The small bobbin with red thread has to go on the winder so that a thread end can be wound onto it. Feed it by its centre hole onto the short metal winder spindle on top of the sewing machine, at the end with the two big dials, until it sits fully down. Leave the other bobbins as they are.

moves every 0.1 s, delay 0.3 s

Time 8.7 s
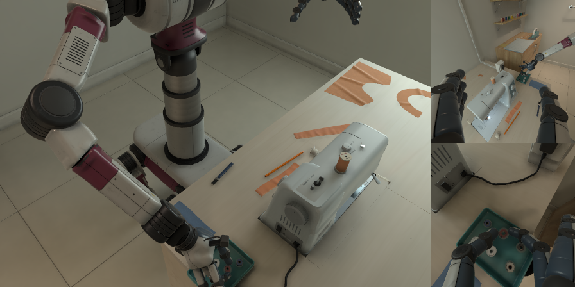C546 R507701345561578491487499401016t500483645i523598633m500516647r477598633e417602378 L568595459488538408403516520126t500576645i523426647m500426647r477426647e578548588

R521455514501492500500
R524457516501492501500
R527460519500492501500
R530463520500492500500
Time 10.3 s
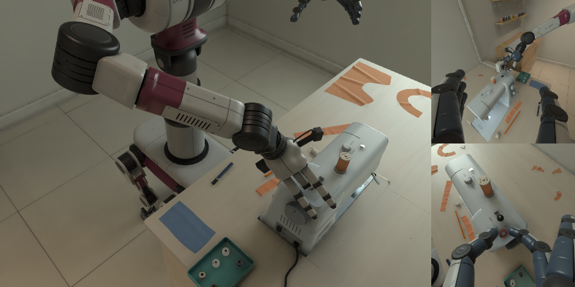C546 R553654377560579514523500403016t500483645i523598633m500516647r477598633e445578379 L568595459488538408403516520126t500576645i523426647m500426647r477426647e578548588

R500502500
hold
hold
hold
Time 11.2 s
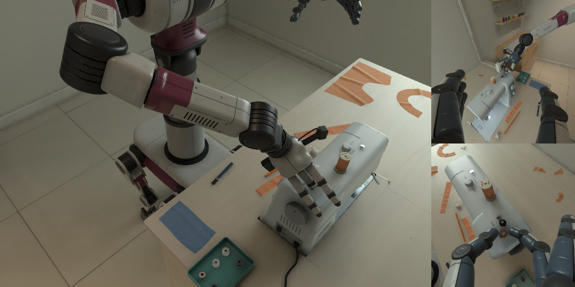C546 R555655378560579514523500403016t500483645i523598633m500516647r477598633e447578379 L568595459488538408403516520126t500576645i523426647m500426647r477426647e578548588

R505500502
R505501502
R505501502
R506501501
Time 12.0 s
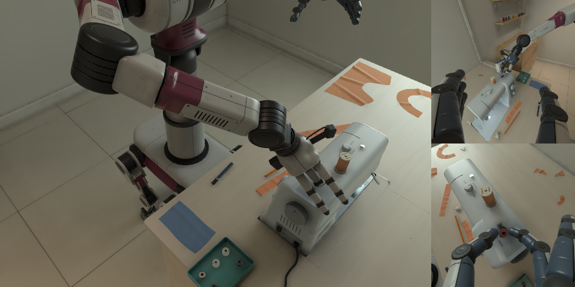C546 R560655380560579514523500403016t500483645i523598633m500516647r477598633e451579380 L568595459488538408403516520126t500576645i523426647m500426647r477426647e578548588

R502505501
R501506500
R500505500
R500505500
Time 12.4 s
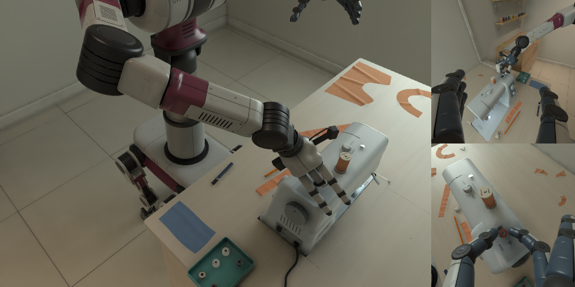C546 R561657380560579514523500403016t500483645i523598633m500516647r477598633e453580381 L568595459488538408403516520126t500576645i523426647m500426647r477426647e578548588

R500505500
R500505500
R500505500
R500505500
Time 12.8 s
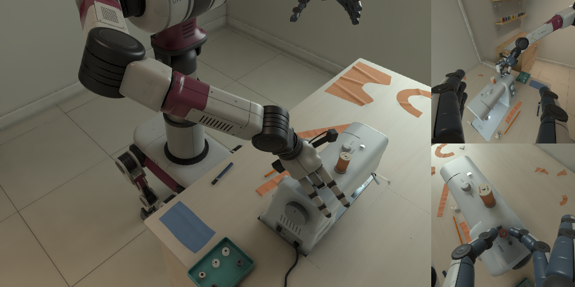C546 R561659380560579514523500403016t500483645i523598633m500516647r477598633e453582381 L568595459488538408403516520126t500576645i523426647m500426647r477426647e578548588

R500505500
R500505500
R500505500
R500505500e502499501
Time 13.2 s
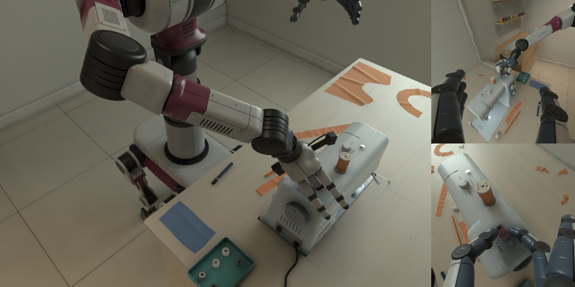C546 R561661380560579514523500403016t500483645i523598633m500516647r477598633e454583381 L568595459488538408403516520126t500576645i523426647m500426647r477426647e578548588

R500505500
R500499500
hold
hold
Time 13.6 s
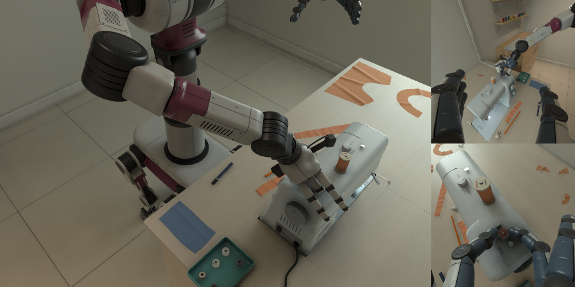C546 R561663380561578514523500403016t500483645i523598633m500516647r477598633e454583381 L568595459488538408403516520126t500576645i523426647m500426647r477426647e578548588

hold
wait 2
R500500499500499500500t500501500m500497499
R500500499500497500500m500499500
Rt500499500m500501500
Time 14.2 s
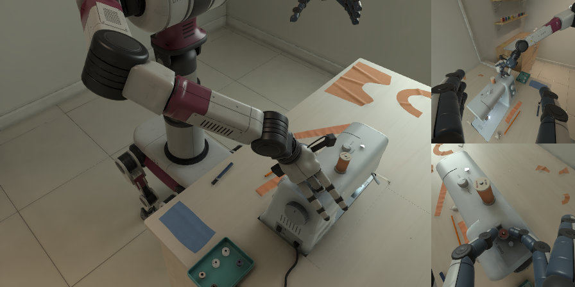C546 R561662380560579514523500403016t500483645i523598633m500516647r477598633e454583381 L568595459488538408403516520126t500576645i523426647m500426647r477426647e578548588

Rt500498500m500503500
Rt500496500m500504500
R500499500t500494500m500505500
R500495500t500493500i500502498m500505500r500502498
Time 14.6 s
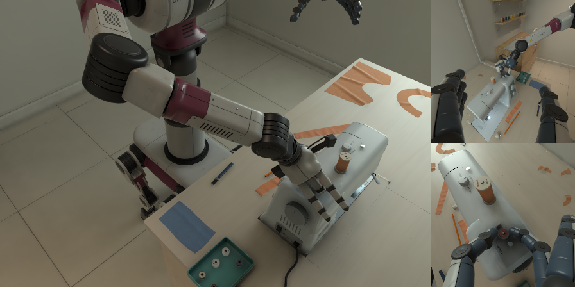C546 R561662380560579515525500403019t500481645i523598633m500518647r477598633e454584381 L568595459488538408403516520126t500576645i523426647m500426647r477426647e578548588

R499490500t500497500i500503497m500502500r500503497
R496480500t500490500i500504497m500509500r500504497
R493471499t500497500m500503500
R488467497t500489500m500510500
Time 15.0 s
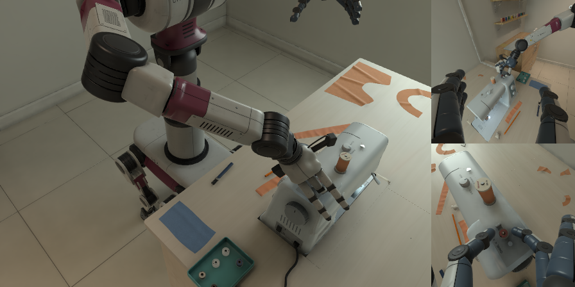C546 R561660380560579515525500403030t500476645i523599632m500523647r477599632e453583381 L568595459488538408403516520126t500576645i523426647m500426647r477426647e578548588

R483469496t500484500i500501499m500516500r500501499
R478473495t500480500m500520500
R475477495
R478484496
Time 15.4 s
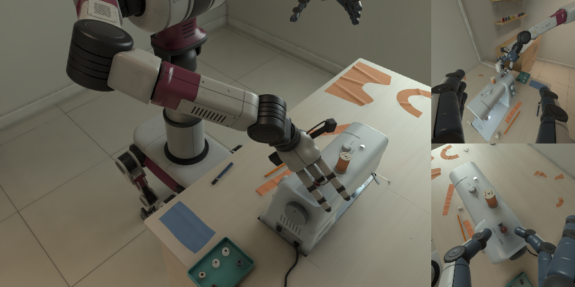C546 R556648379560579515525499403049t500466646i523602630m500533647r477602630e447576380 L568595459488538408403516520126t500576645i523426647m500426647r477426647e578548588

R483489496
R491495498
hold
hold
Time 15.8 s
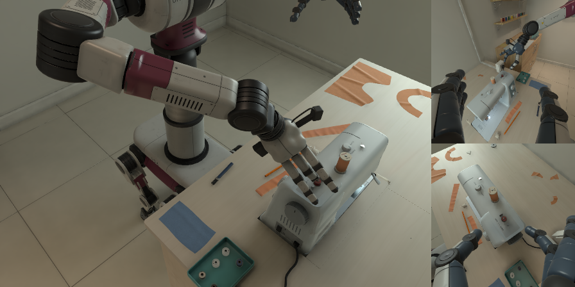C546 R547640377560578515525499403078t500452645i523603629m500547647r477603629e437572379 L568595459488538408403516520126t500576645i523426647m500426647r477426647e578548588

hold
hold
R500500500
hold
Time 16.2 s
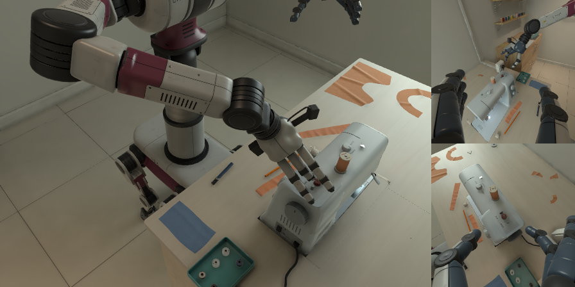C546 R546640377560579515525500403079t500451645i523603629m500548647r477603629e436572379 L568595459488538408403516520126t500576645i523426647m500426647r477426647e578548588

hold
hold
hold
hold
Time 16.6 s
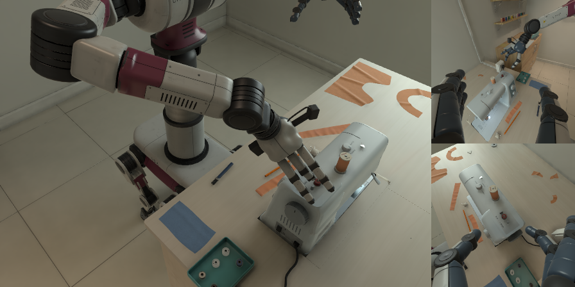C546 R546640377560579515525500403079t500451645i523603629m500548647r477603629e436572379 L568595459488538408403516520126t500576645i523426647m500426647r477426647e578548588

done
